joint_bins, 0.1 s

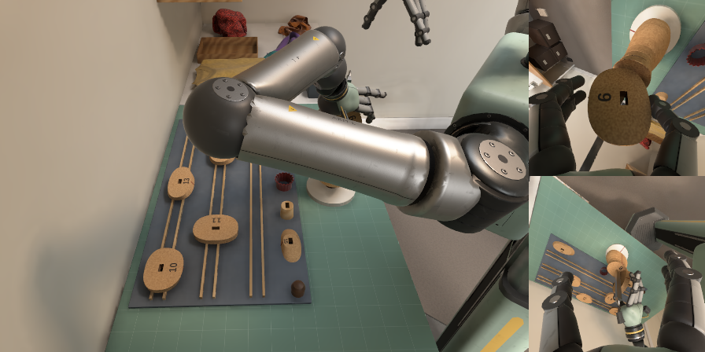R joints 167 35 -123 118 -81 60 -9, 369 -200 1254, -2 0 -100, -98 22 2, 126, tips 0 -76 145, 23 74 147, 0 74 147, -23 103 129. L joints 109 37 -94 131 -49 10 54, 388 -49 1074, 1 -60 -80, 75 54 -39, 91, tips 0 55 145, 23 -54 147, 0 -54 146, -23 -103 129. Torso joints 721. Base. Camera 85 694 1575, 45 -59 -67, -80 -60 0

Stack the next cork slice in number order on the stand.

128 128 128 128 128 128 128 255 128 128 128 128 128 128 128 128 128 128 128 128 128 128 128 128 128 128 128 151 128 127 128 128 131 128 128 131 128 128 128 128 128 128 128 128
